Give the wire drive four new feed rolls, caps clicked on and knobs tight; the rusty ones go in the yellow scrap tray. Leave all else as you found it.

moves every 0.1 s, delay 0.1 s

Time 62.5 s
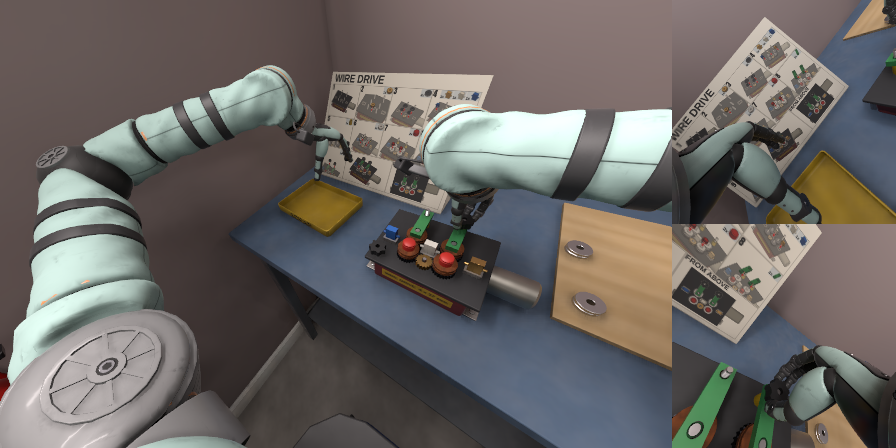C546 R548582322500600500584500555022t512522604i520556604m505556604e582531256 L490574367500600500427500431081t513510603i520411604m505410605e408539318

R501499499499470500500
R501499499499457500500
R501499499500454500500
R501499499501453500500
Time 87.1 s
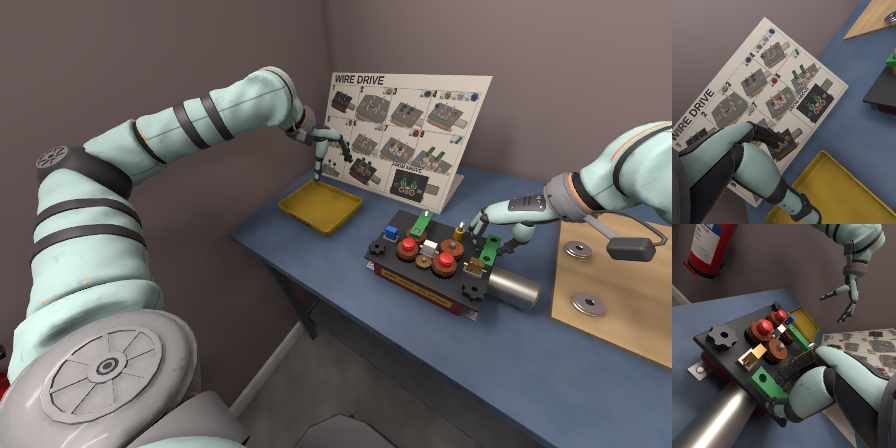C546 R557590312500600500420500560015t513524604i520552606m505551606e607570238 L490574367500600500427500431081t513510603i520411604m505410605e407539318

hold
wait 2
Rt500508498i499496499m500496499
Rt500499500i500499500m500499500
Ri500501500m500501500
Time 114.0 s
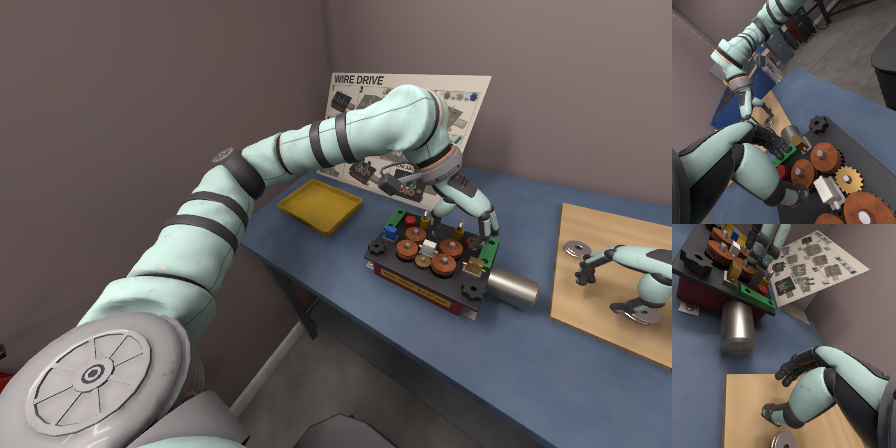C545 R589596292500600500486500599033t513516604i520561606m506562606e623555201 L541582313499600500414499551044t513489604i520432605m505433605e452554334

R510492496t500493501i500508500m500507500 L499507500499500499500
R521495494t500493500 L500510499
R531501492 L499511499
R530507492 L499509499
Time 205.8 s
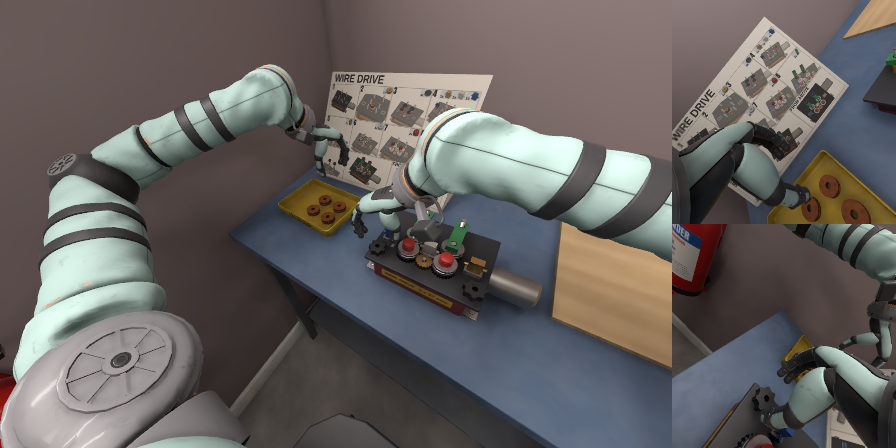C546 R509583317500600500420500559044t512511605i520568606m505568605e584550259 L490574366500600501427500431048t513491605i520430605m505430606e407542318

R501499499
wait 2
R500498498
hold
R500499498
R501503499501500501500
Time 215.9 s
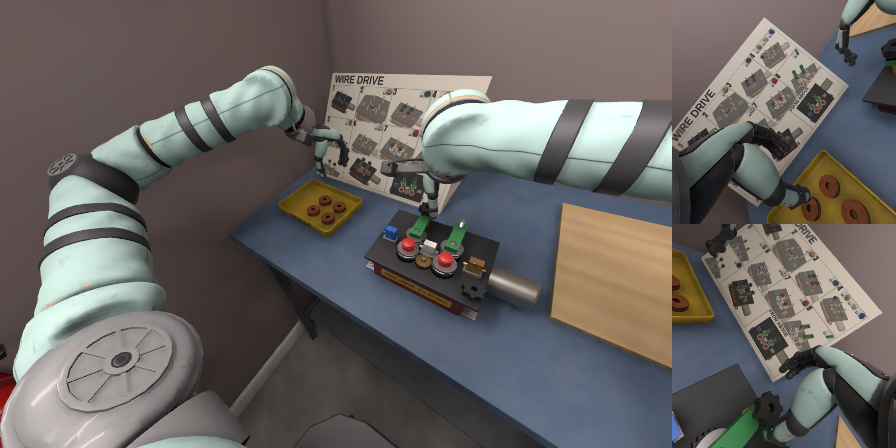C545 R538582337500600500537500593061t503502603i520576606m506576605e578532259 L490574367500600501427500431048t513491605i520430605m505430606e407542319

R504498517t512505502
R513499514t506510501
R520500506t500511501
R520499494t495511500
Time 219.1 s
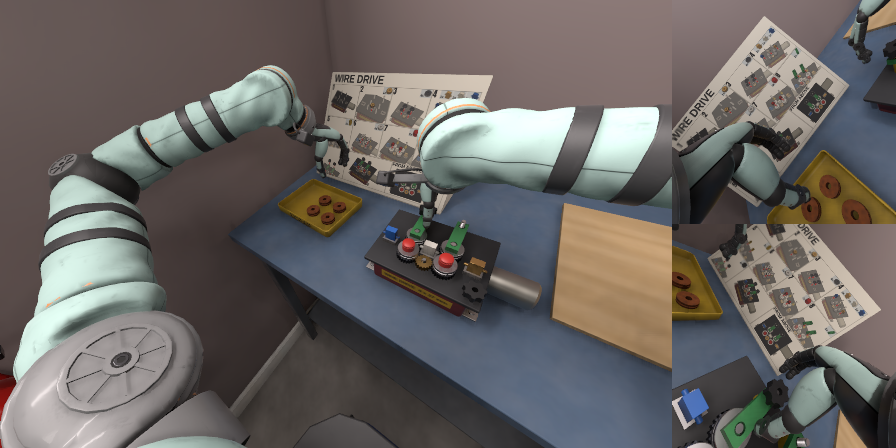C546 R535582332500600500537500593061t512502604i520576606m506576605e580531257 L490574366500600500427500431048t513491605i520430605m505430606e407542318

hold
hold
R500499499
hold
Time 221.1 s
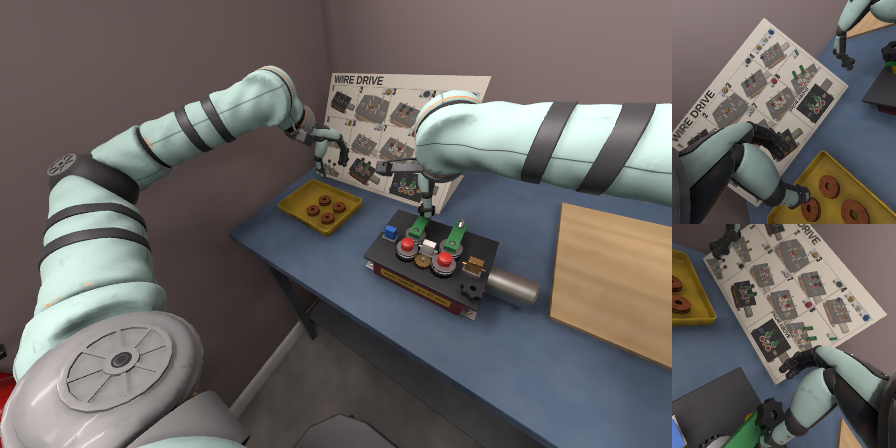C545 R534582339500600499536501593066t507497603i520576606m506576605e576533260 L490574367500600501427500431048t513491605i520430605m505430606e407542319

R506499474
R511499476t501502500
Rt499500500
hold
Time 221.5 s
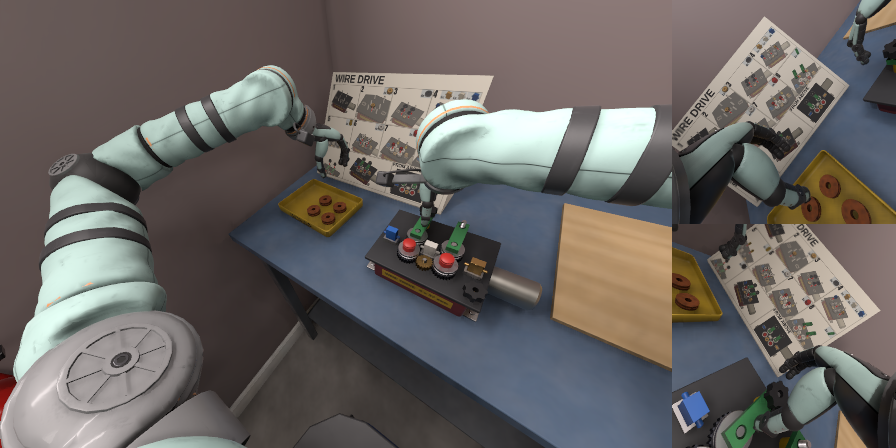C546 R535582332500600501537500593059t514504605i520576606m506576605e580531257 L490574366500600501427500431048t513491605i520430605m505430606e407542318

hold
hold
hold
hold
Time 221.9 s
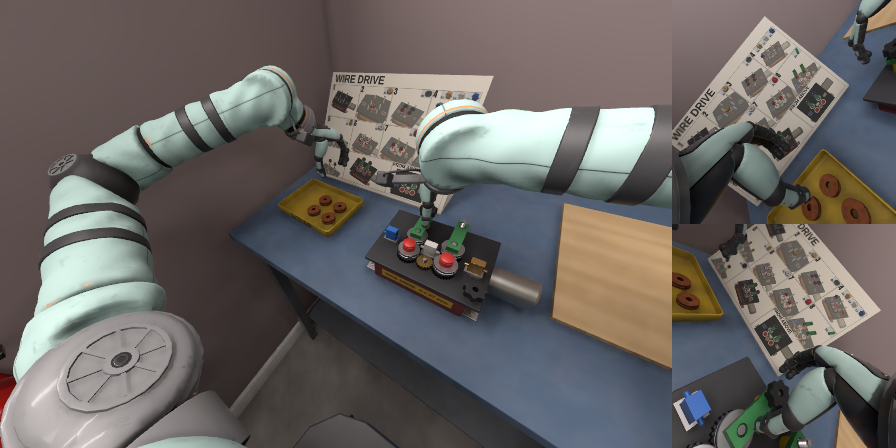C546 R535582332500600500537500593060t513503605i520576606m506576605e580531257 L490574367500600500427500431048t513491605i520430605m505430606e408542318

R501497497
hold
hold
hold
R500499499500477500500t500504500i500496500m500494500
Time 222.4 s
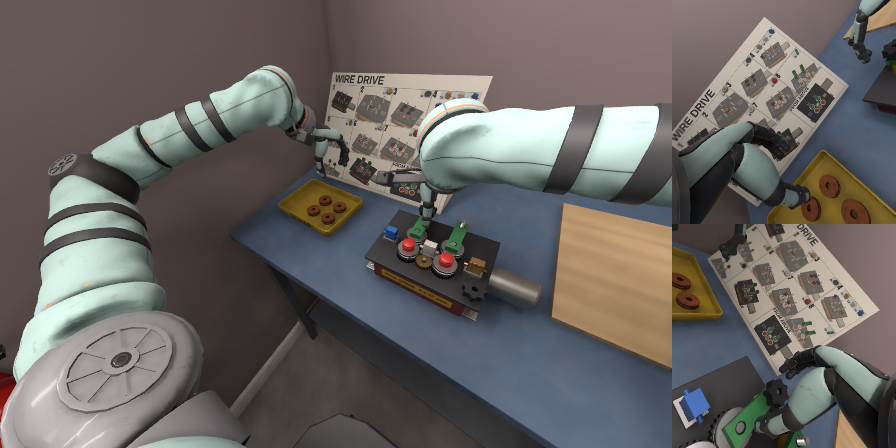C546 R535582332500600500537500593060t513503605i520576606m506576605e580531257 L490574367500600501427500431048t513491605i520430605m505430606e407542318

R500499498500453500500t500510500i500490500m500489500
R502499498500446501500t500510500i500489500m500488500
R502498499500446501500t500510500i500489500m500488500
R501498499501446501500t500510500i500488500m500488500
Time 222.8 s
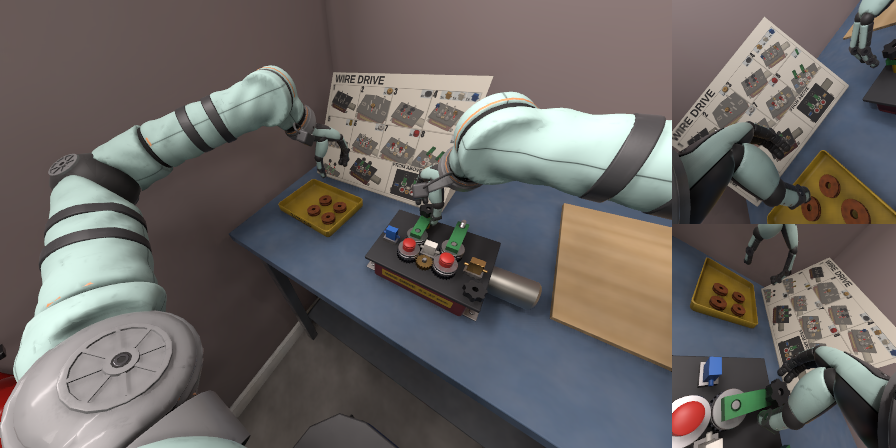C546 R535582332500600499482501598044t513510605i520567606m506567605e590541254 L490574367500600501427500431048t513491605i520430605m505430606e407542318

R500499499501446501500t500510500m500493500
R500499499500445500500t500509500i500493500m500495500
R500498499500449501500t500502500i500499500m500501500
R500498498501468501500t500508497i499493498m499495498
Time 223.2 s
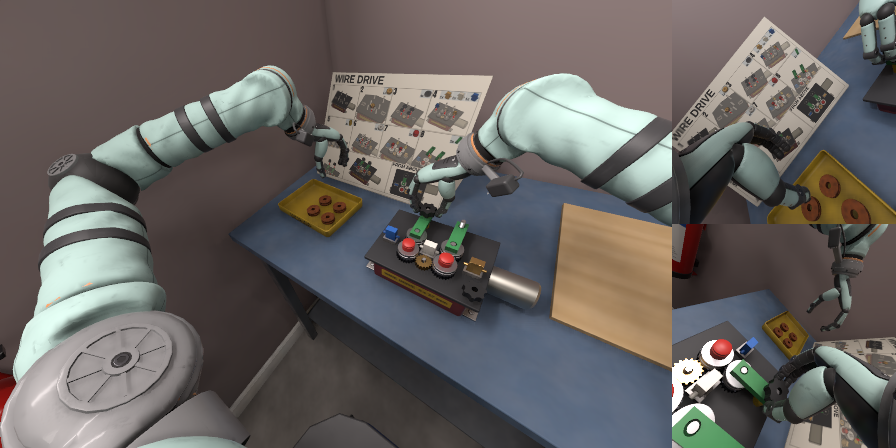C546 R535582332501600499415501553025t513520605i520557606m506557605e587553257 L490574367500600501427500431048t513491605i520430605m505430606e407542318

Rt501519493i498489496m499490496
Rt501527490i498486495m499487495
R500498498500500500500
R500498498i498486496
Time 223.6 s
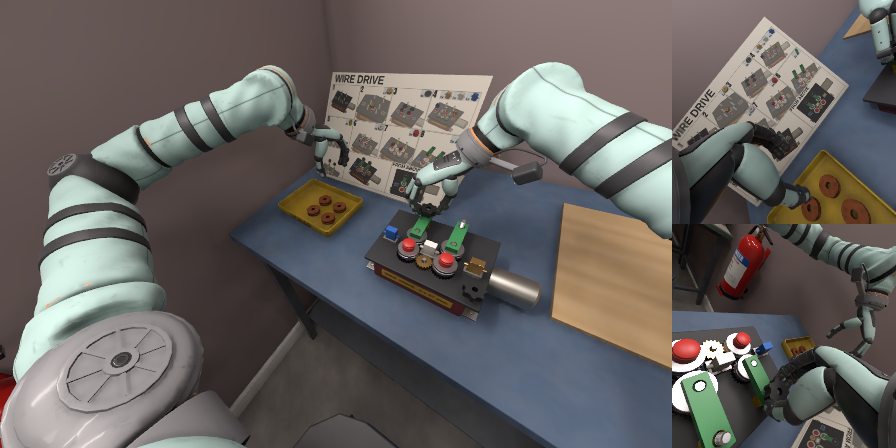C546 R535582332500600500404500528022t514521604i520556605m505555605e582554260 L490574366500600501427500431048t513491605i520430605m505430606e407542318

hold
hold
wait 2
R500498498500504500500
R500498499500522500500
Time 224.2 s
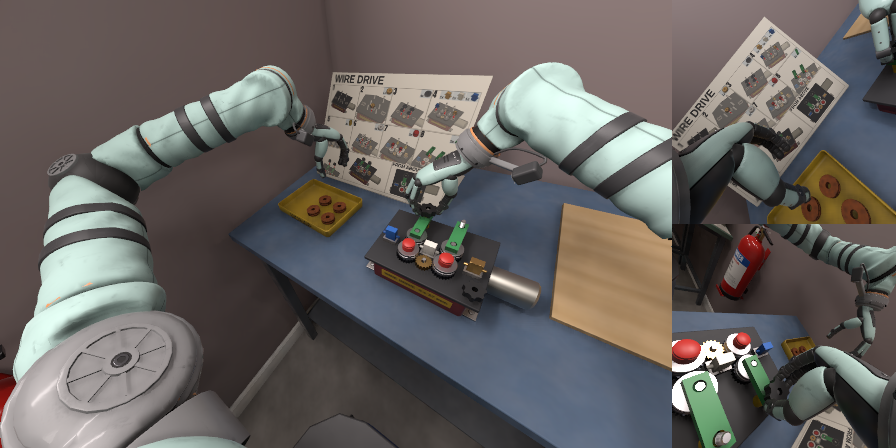C546 R535582332500600500404500528021t514521604i520555606m505555605e581554261 L490574366500600500427500431048t513491605i520430605m505430606e407542318

R501498499500540499500
R501498498500548500500
R501498498501550500500
R500498498501551500500
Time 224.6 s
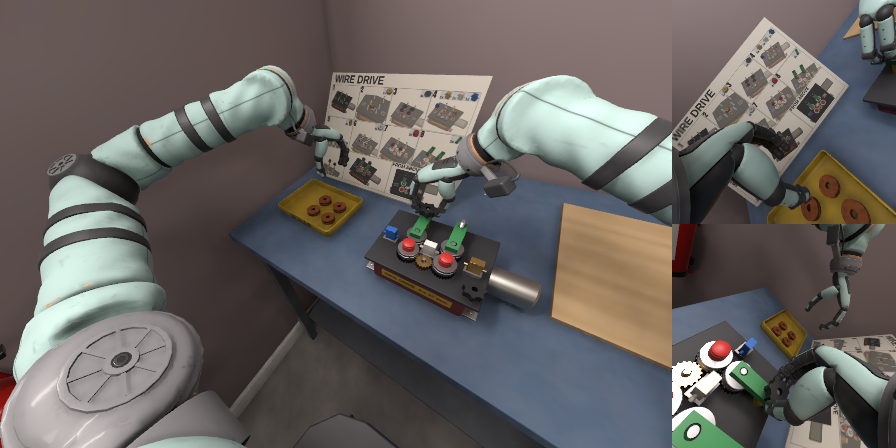C546 R535582332500600500430501571021t513521604i520555606m505555605e590551255 L490574367500600501427500431048t513491605i520430605m505430606e407542318

R500498499500551501500
R500498499500550500500
R500498498500551500500
R501498498500551500500
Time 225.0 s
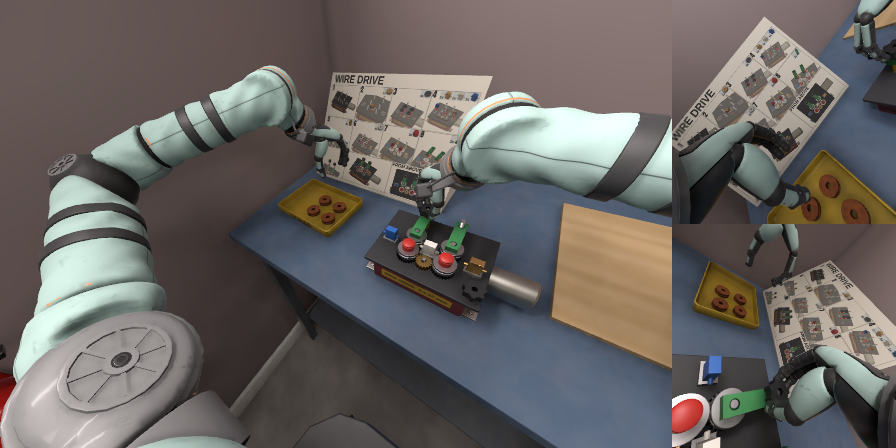C546 R535582332500600499500501600021t512521604i520555606m504555605e588536255 L490574367500600500427500431048t513491605i520430605m505430606e407542318

R501498498500547499500e457474512
R501497498500530498500
hold
R501498498
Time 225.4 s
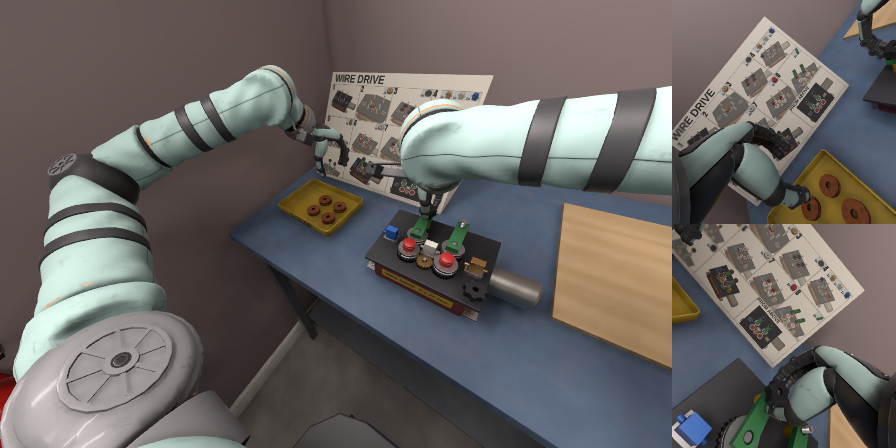C546 R536582332499600500559500581021t511521604i520555606m504555605e574525258 L490574366500600500427500431048t513491605i520430605m505430606e408542318

hold
R501498498500504500500
R501498498500523500500
R500498498500539500500
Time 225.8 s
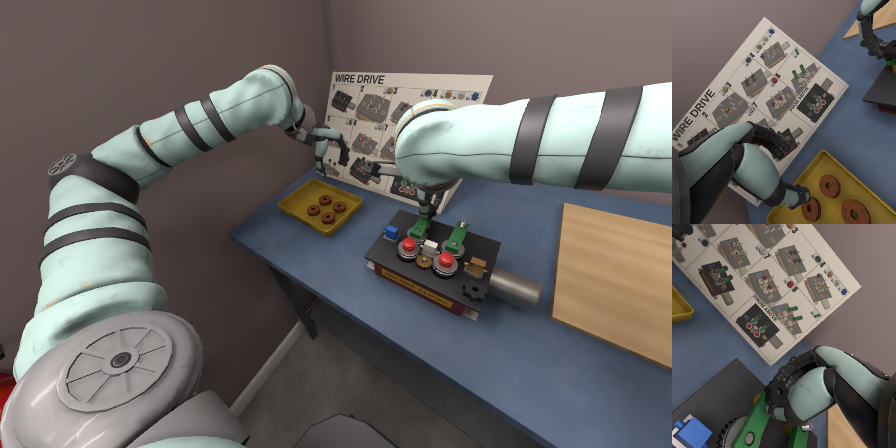C546 R535582332500600500562500578021t512521604i520555606m504555605e572525259 L490574366500600500427500431048t513491605i520430605m505430606e407542318

R500498498500528499500
Ri498485495
R501497498500501500500
hold
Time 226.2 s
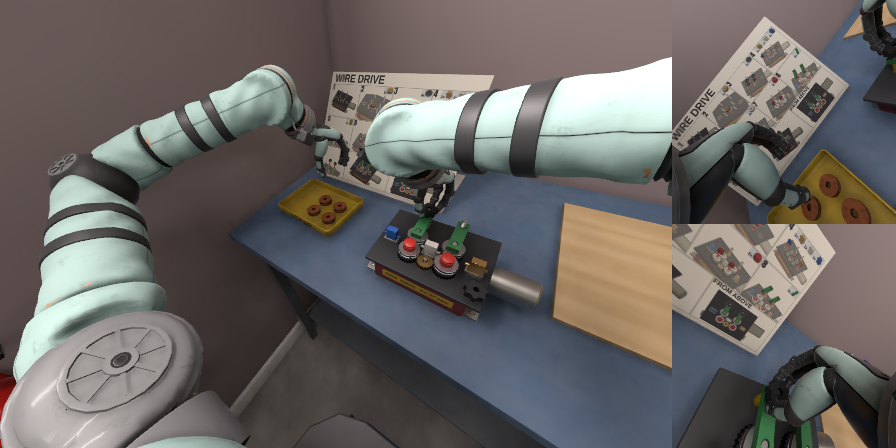C546 R536582332500600500587500550021t512521604i521555606m504555605e561523261 L490574366500600500427500431048t513491605i520430605m505430606e408542318

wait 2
R500498498t502513497i498493498m500494498
Rt500499500i500500501m500499500
Ri500501500m500501500
Rt500499500i500501500m500502500
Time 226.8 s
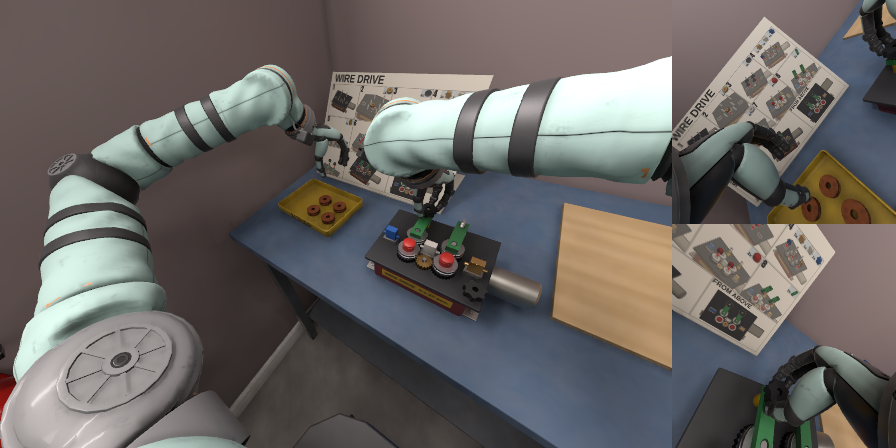C546 R535582332500600500587500550023t512520604i521555606m505556605e560523261 L490574366500600500427500431048t513491605i520430605m505430606e407542318

Rt500499499i500502499m500502499
Rt500498500i500503500m500502500
Rt500493500i500510499m500509500
Rt501494500i499509499
Rt501496500i499506499m501505500
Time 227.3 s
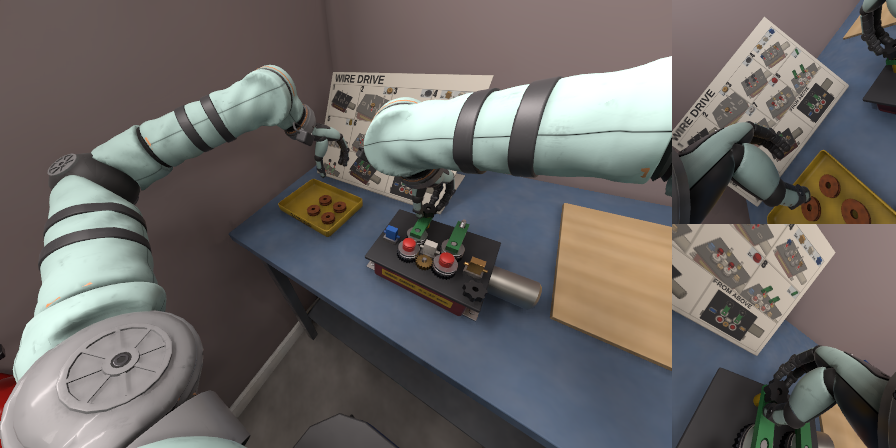C546 R535582332500600500587500550031t512517604i522560606m505560605e560523261 L490574366500600501427500431048t513491605i520430605m505430606e407542318

Ri499501500
R501498499500489500500
R501499499500468500500
R501499498500454501500
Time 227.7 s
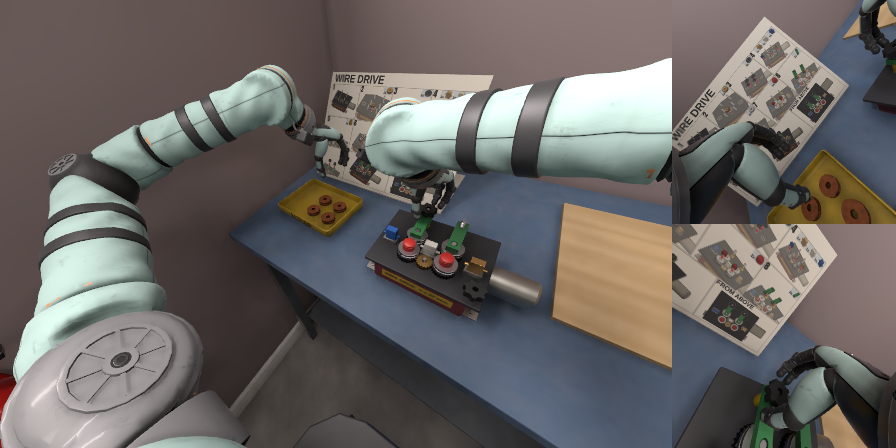C546 R535582332500600500583500556040t512513604i521566605m505565605e562523261 L490574366500600500427500431048t513491605i520430605m505430606e408542318

R501498498501450501500
R500499498501449501500
R500499498500449500500
R500498499500449500500
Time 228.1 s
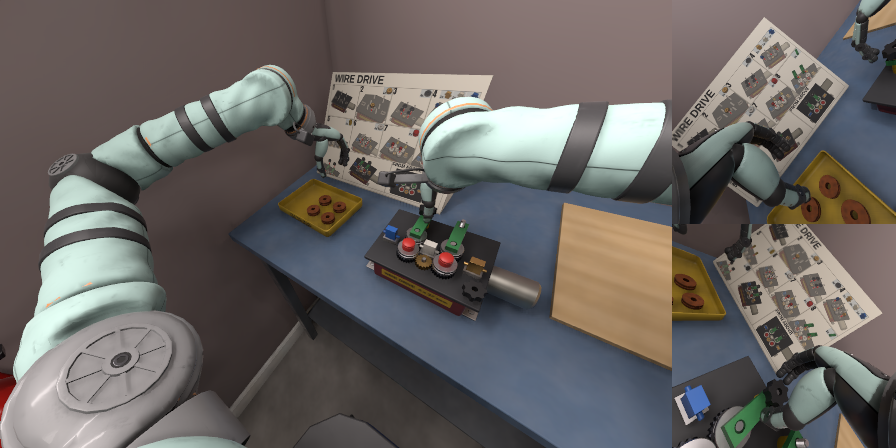C546 R535582332500600500524500597040t512513604i520565605m506565605e583531256 L490574366500600501427500431048t513491605i520430605m505430606e407542318

R500499499500449501500
R501499499500449501500
R501499499500449501500
R501499499500449501500
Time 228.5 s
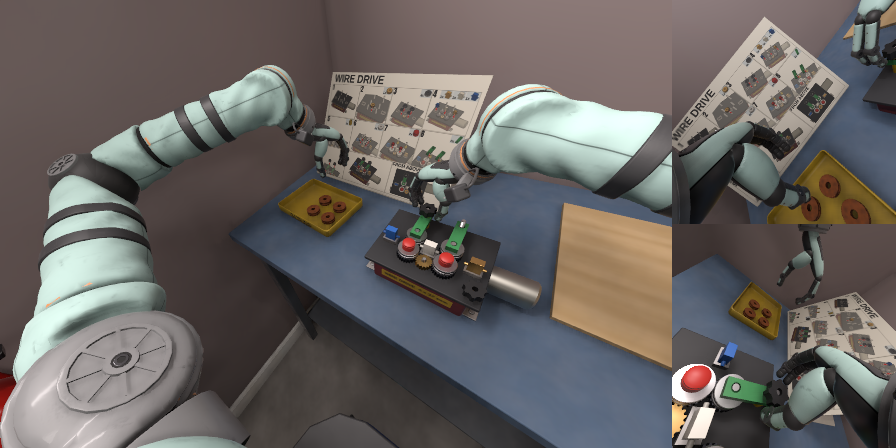C546 R535582332501600499449501586040t512513604i520565605m506565605e591546254 L490574366500600501427500431048t513491605i520430605m505430606e407542318

R500499498500449501500
R499499498501460501500
R499499498501481501500
hold
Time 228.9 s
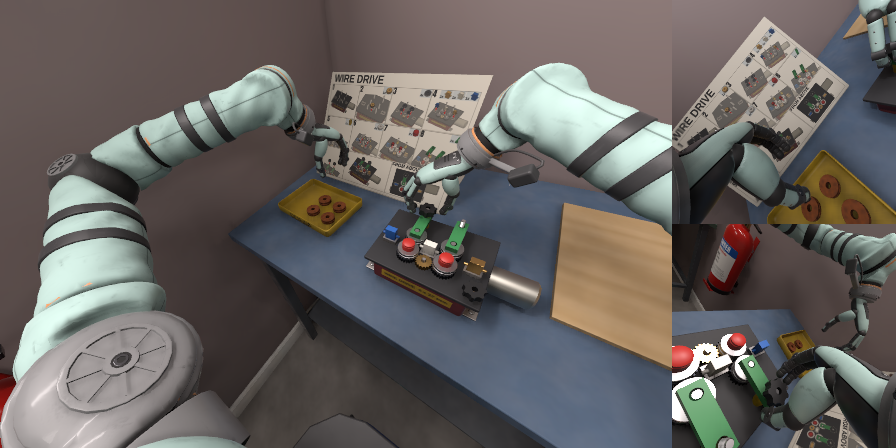C546 R535582332500600500405499531040t512513604i520565605m506565605e583554260 L490574366500600500427500431048t513491605i520430605m505430606e407542318

hold
hold
Rt500506500i500495500m500495500
Rt500512500i500489500m500489500
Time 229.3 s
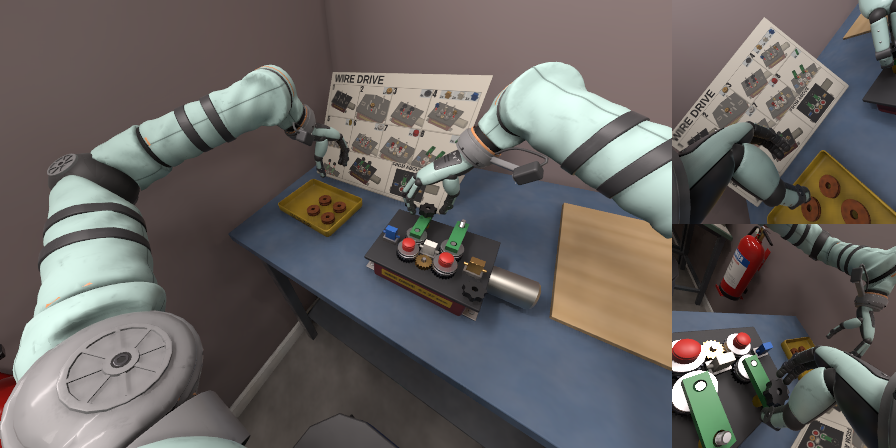C546 R535582332499600501404499528040t512513604i520565605m506565605e582554260 L490574366500600501427500431048t513491605i520430605m505430606e407542318

Rt500504500i499499500m500499500
Rt501512498i499495499m500495498
Rt502520494i499493498m499493497
Rt503525491i499488497m499489496
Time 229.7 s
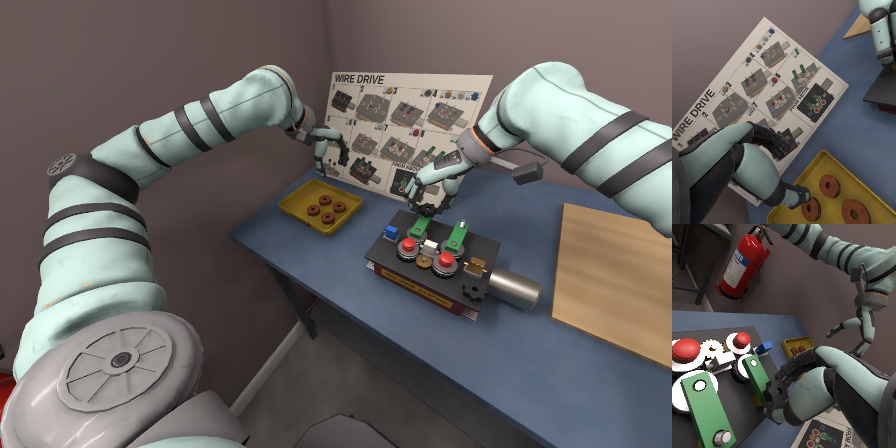C546 R535582332499600501404499528028t513519604i520560605m506560605e582554260 L490574366500600500427500431048t513491605i520430605m505430606e407542318

hold
Rt502524492i498488497m500489497
R499498498500512500500
R499498499499533499500
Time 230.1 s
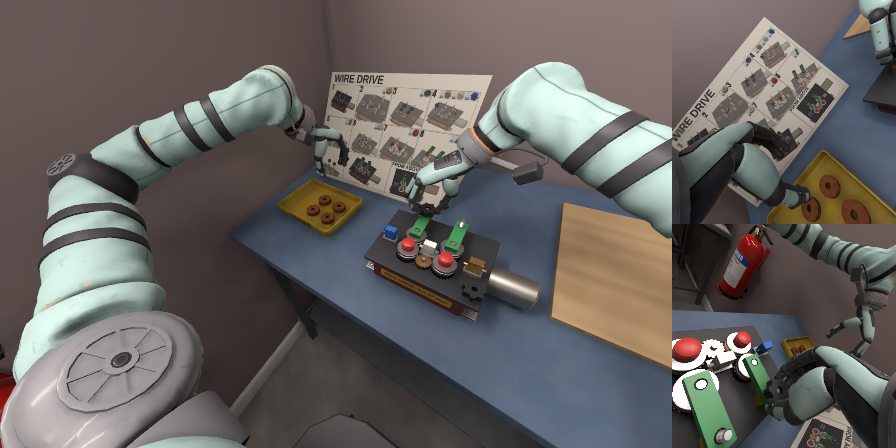C546 R535582332500600500405500531022t513522604i520557605m505556604e582554260 L490574366500600500427500431048t513491605i520430605m505430606e407542318

R500498499500548500500t502525491i499489497
R500498498501552500500
R500498498500552501500
R499498499500552501500
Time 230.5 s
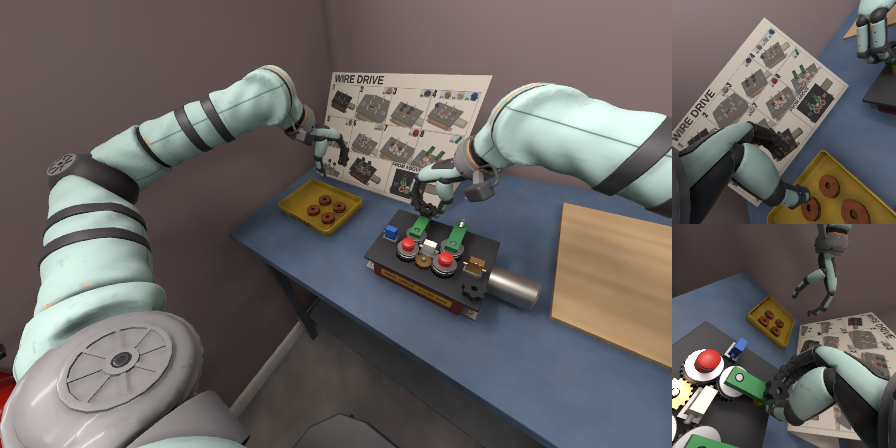C546 R535582332501600500448501585022t512522604i520556605m505556605e591548255 L490574367500600501427500431048t513491605i520430605m505430606e407542319

R500498499501540500500
R500498499501519500500
hold
hold
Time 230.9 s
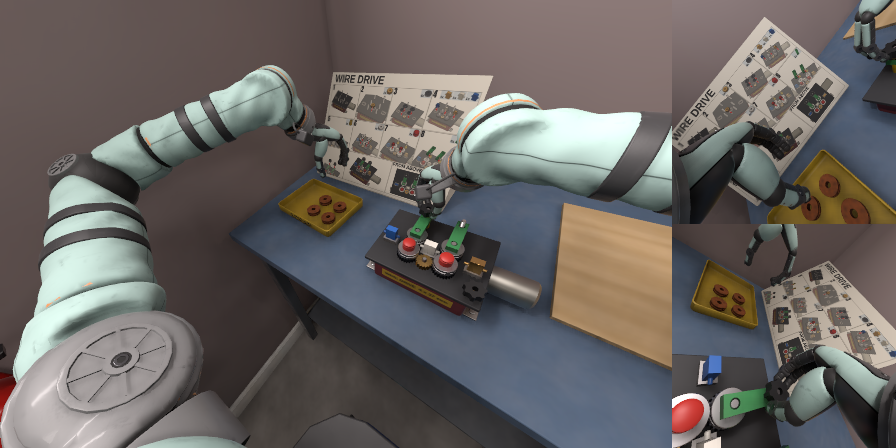C546 R535582332500600501492499600022t510522604i521556605m505556605e589537254 L490574367500600500427500431048t513491605i520430605m505430606e407542318

Rt506525491m500490496
R500498499499512500500
R500498499499534500500e475476508
R500498499500536500500
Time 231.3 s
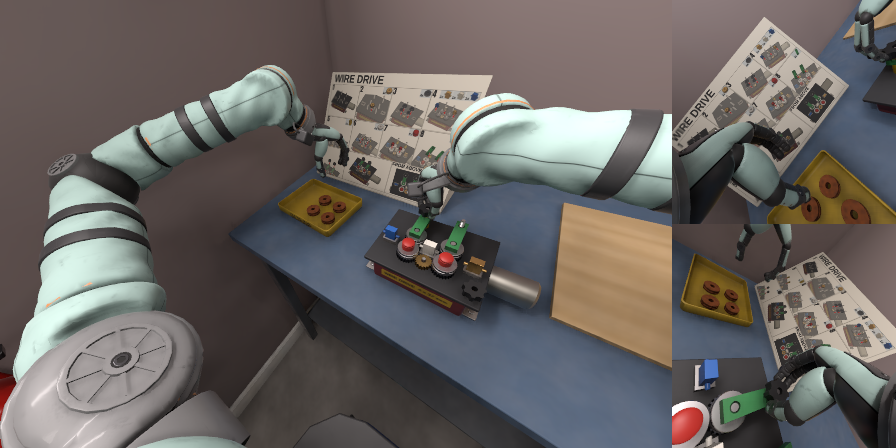C546 R535582332500600500506500600022t511522604i521556605m505556605e587535254 L490574367500600501427500431048t513491605i520430605m505430606e407542318

R500498499501519500500
hold
Rt507525491
hold
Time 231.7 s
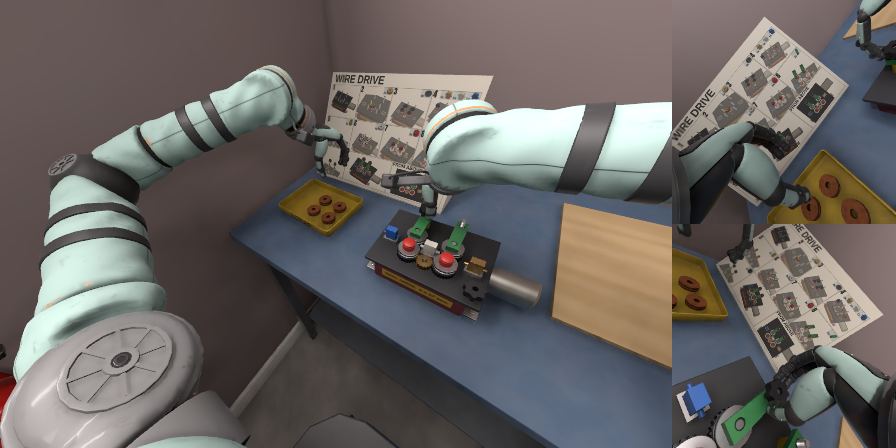C546 R535582332500600501532499595022t510522604i521556605m506557605e581529256 L490574367500600501427500431048t513491605i520430605m505430606e408542319

hold
R500498499499522500500
R500498499499541500500t507525491
R500497500500530499500
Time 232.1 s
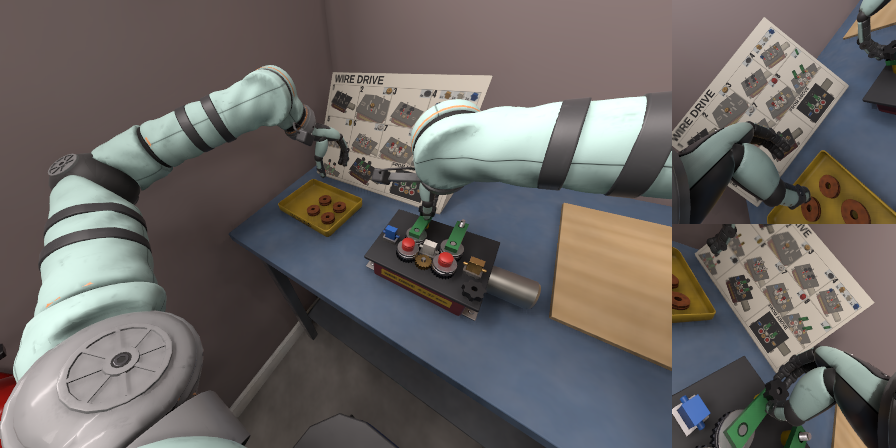C546 R535582332499600500552500586022t511522604i521556605m506556605e577527257 L490574367500600501427500431048t513491605i520430605m505430606e407542319

R500497499500511499500
R501498499t509526491i497490497
R501498499
Rt510526490m499489495
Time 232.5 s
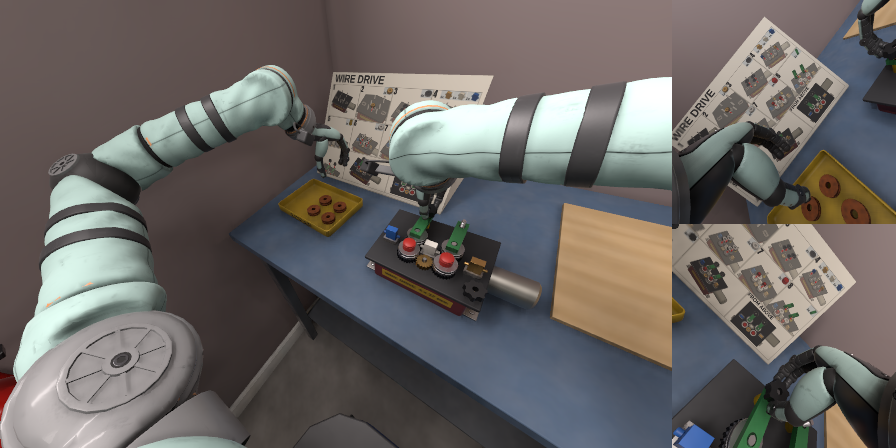C546 R535582332500600500566500575022t510522604i520556605m506557605e570523259 L490574367500600501427500431048t513491605i520430605m505430606e408542319

hold
R501498499500504501500
R501498499500523501500
R501498499500539500500
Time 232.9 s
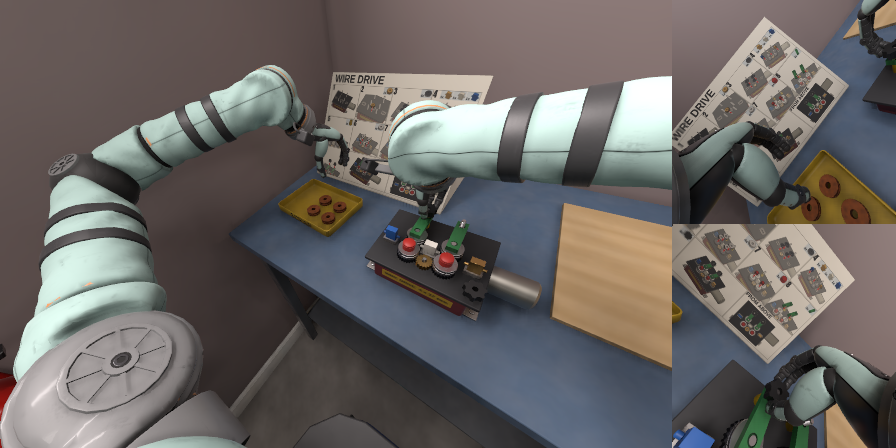C546 R535582332499600500571500570022t511522604i520556605m505556604e569523259 L490574367500600501427500431048t513491605i520430605m505430606e407542319

R500497499500529499500
hold
hold
Rt512525491
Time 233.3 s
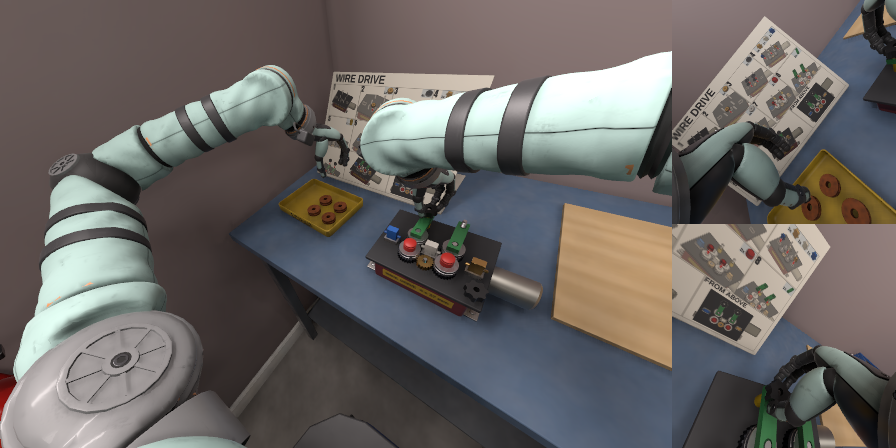C546 R536582332500600501590500544021t510522604i520556605m505557604e558522261 L490574366500600500427500431048t513491605i520430605m505430606e408542318

hold
hold
Rt506513496i499494498m500494498
Rt499500500i500499500m500499500
Rt500499500i500501500m500501500
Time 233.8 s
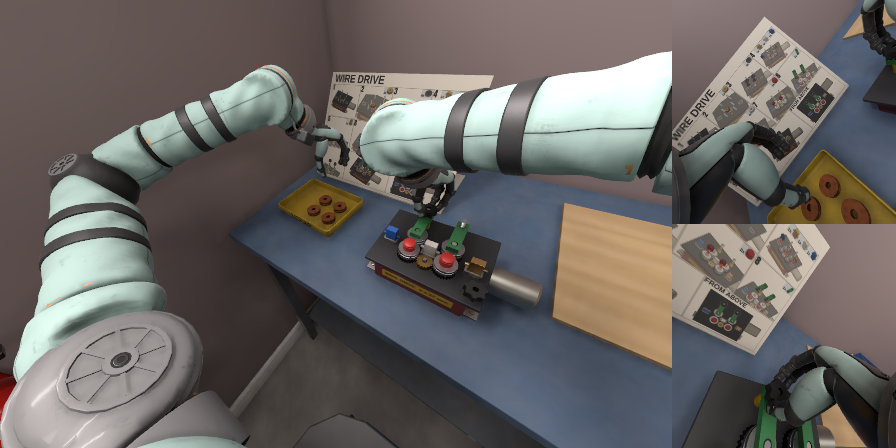C546 R535582332500600501590499544022t510522604i520556605m505557604e558522261 L490574366500600500427500431048t513491605i520430605m505430606e408542318

Rt500499500i500502500m500502500
Rt501499500i500503500m500503500
Rt501499500i500503500m500503500
Rt502493500i500507500m500507500
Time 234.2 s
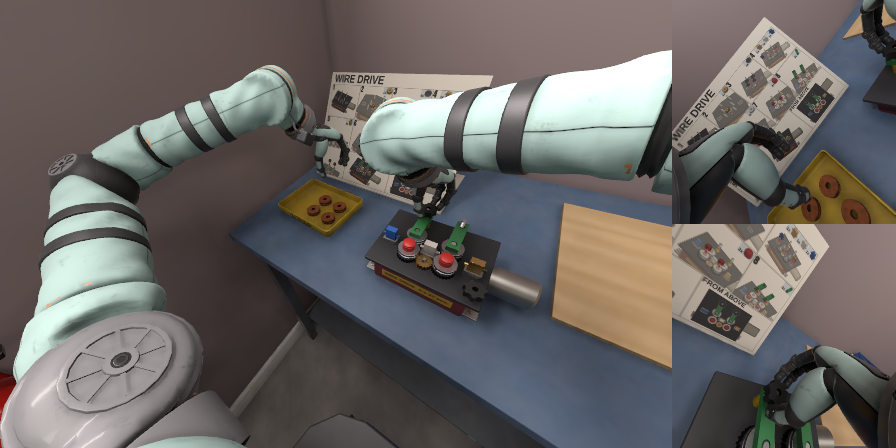C546 R536582332500600501590499544028t509518604i520558605m505559605e558522261 L490574366500600501427500431048t513491605i520430605m505430606e408542318

Rt503493500
Rt503495500
R500499498t502499500i500502500
R500499498500489500500e515507500
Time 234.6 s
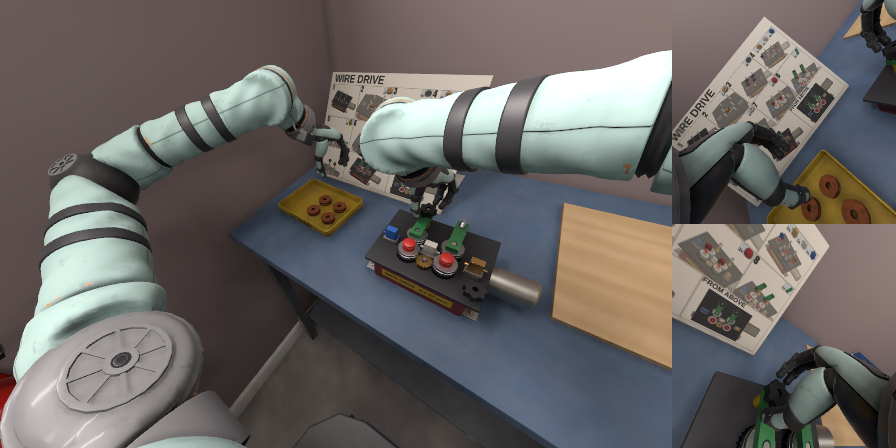C546 R535582332500600500590500543040t512512604i520565605m505565605e557522261 L490574366500600500427500431048t513491605i520430605m505430606e408542318

R500499498499468501500
R501499499500453501500
R502499498501448500500
R501498498500447500500
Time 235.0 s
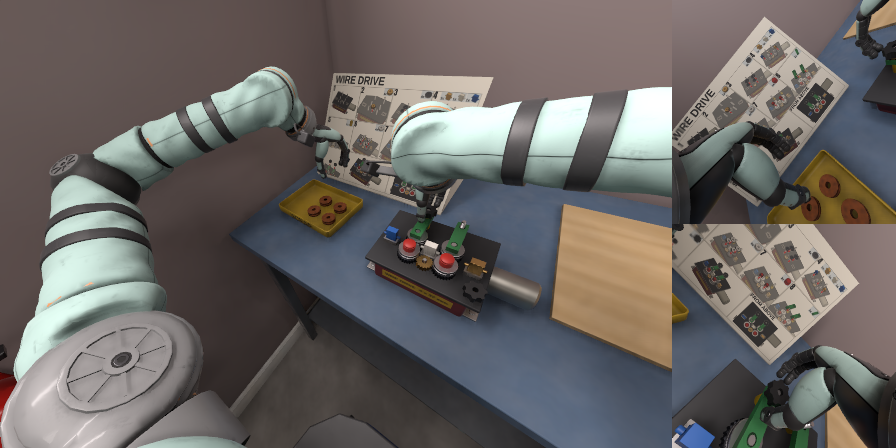C545 R535583332500600500556500583040t512513604i520565605m505566605e571526259 L490574367500600500427500431048t513491605i520430605m505430606e408542319

R500498499500447501500
R500499499500447501500
R501499499500448500500
R501498499500448501500
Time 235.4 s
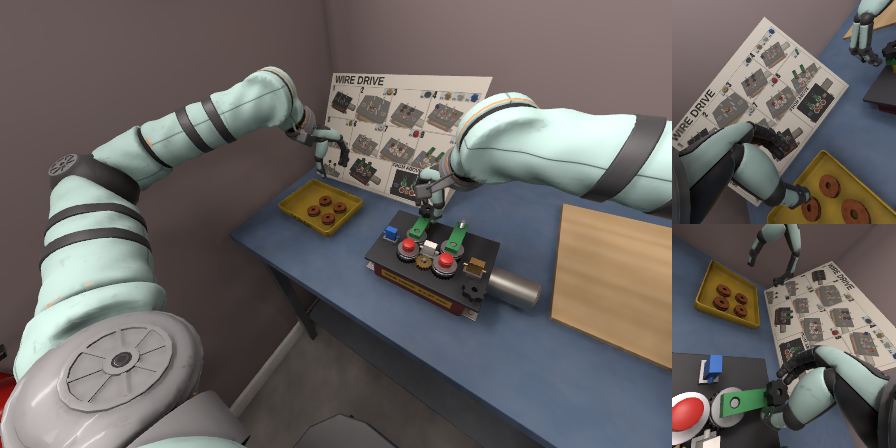C545 R535583332501600499479501598040t512513604i520565605m505566605e589539255 L490574367500600501427500431048t513491605i520430605m505430606e407542318

R500498499500448501500
R500499499501448501500
R500499498500448501500
R500499498500459501500
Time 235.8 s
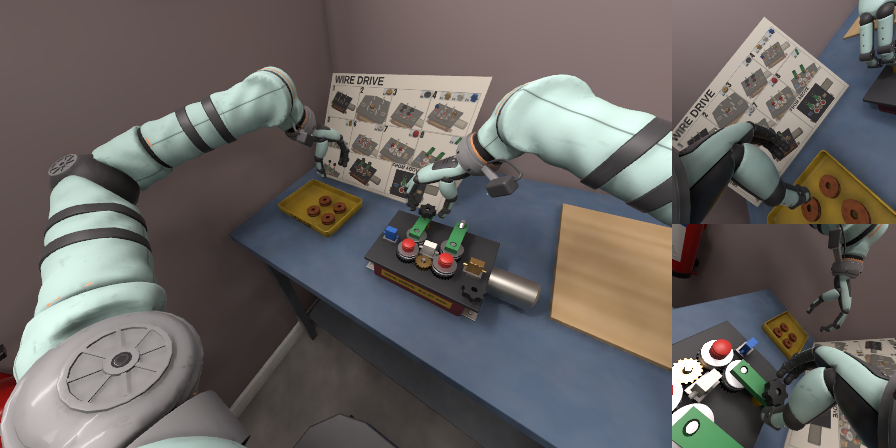C545 R535582332501600500416501554040t512513604i520565605m505566605e589552256 L490574367500600501427500431048t513491605i520430605m505430606e407542318

R499499498500480501500
hold
hold
hold
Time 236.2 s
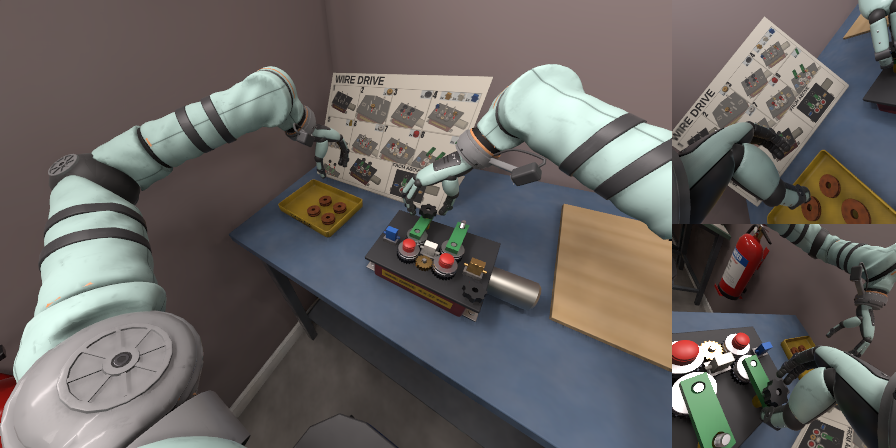C546 R535583332499600500404500529040t512513604i520565605m505566605e582554260 L490574367500600500427500431048t513491605i520430605m505430606e407542318

Rt500506500i500495500m500495500
Rt500511500i500489500m500490500
Rt500511500i500489500m500489500
R500498498t501506499i499498500m500499500
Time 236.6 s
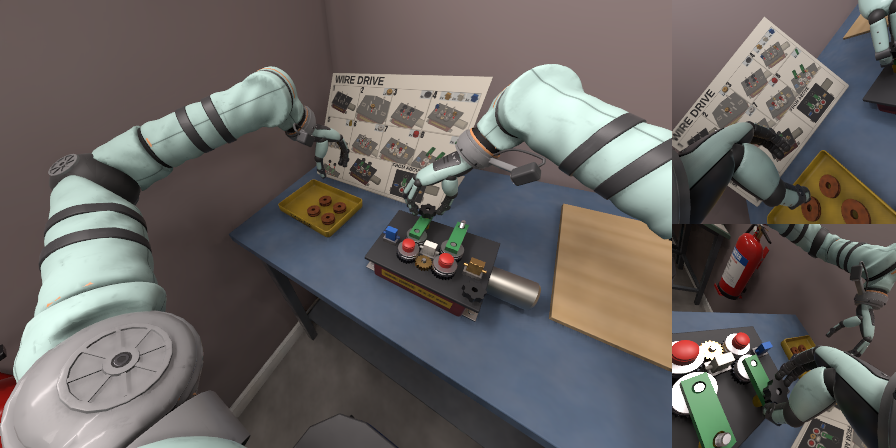C546 R535583332500600500404500529027t513519604i520558605m505559605e582554260 L490574367500600500427500431048t513491605i520430605m505430606e407542318

Rt501514497i499497499m500498499
Rt502523492i498492497m500493497
R500498498501512500500t502524491i499490496m499491496
R499498499500533500500t502526491i499487496m499488496
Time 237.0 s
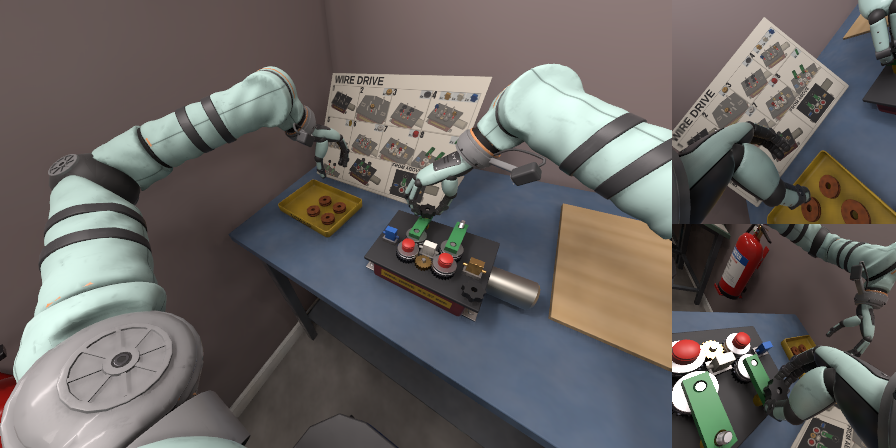C545 R535583332500600500405500532023t513522604i520557605m505557604e581554261 L490574367500600501427500431048t513491605i520430605m505430606e407542318

R499498499500548500500
R500497499501552500500t506525491m500490497
R501498500501553500500t510525491m500489496
R501498500500553501500t514525491
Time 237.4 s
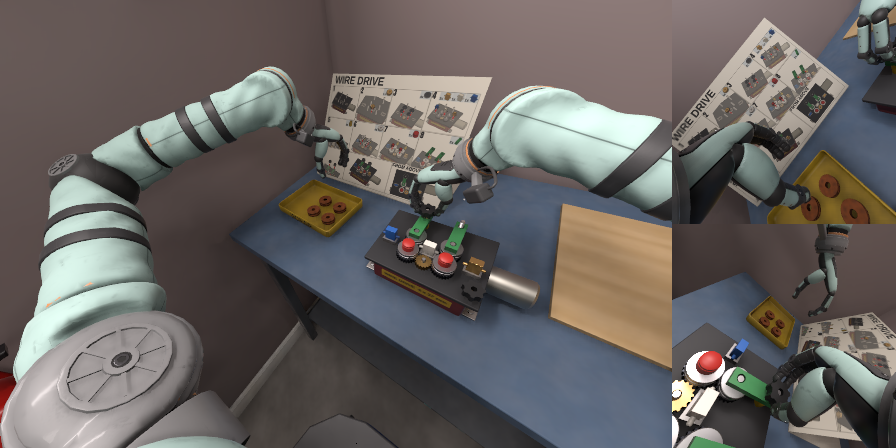C545 R535583332501600500448501585019t504524603i522555604m505557605e591548255 L490574367500600501427500431048t513491605i520430605m505430606e407542319

R500497499501541501500
R500497498501520500500t518523492i496489497
Rt519522492i496488496
R497497498
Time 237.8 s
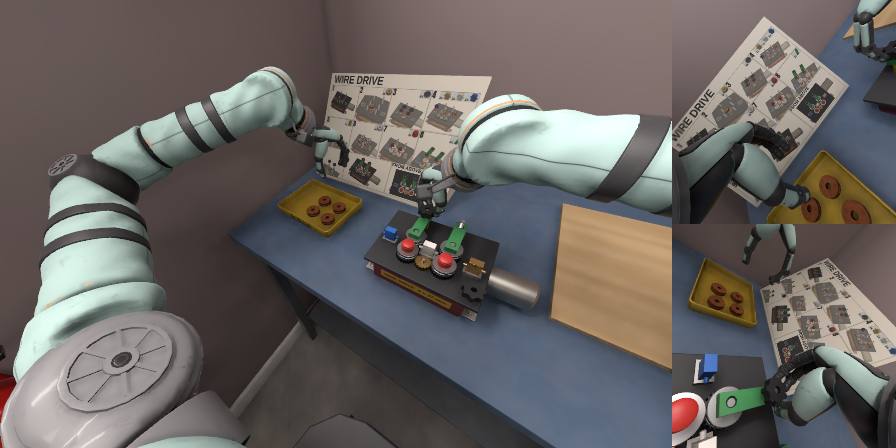C546 R536583332500600500492500600015t503527602i521556605m505553603e589538254 L490574367500600500427500431048t513491605i520430605m505430606e407542318

Rt520521492i497486495m499493497
Rt511511498i499493498m500497499
Rt500501500i501500500m500501500
Rt500499500i500501500
Rt501499500i500502500m500502500
Rt502498500i500503500m500502500
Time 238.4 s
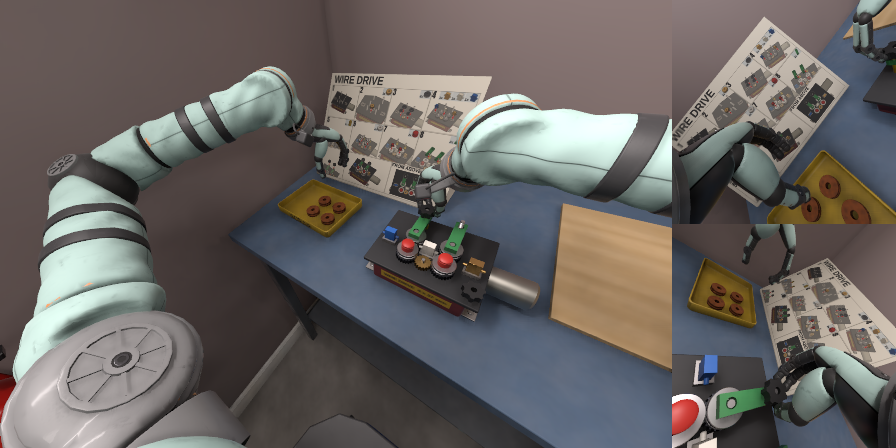C546 R536583332500600500492500600017t501525602i522556605m505554604e589537254 L490574367500600500427500431048t513491605i520430605m505430606e407542318

Rt502498500i500503500m500503500
Rt507489501i499509500m501510501
Rt511485502i499509501m501515501
Rt513486501m500511501
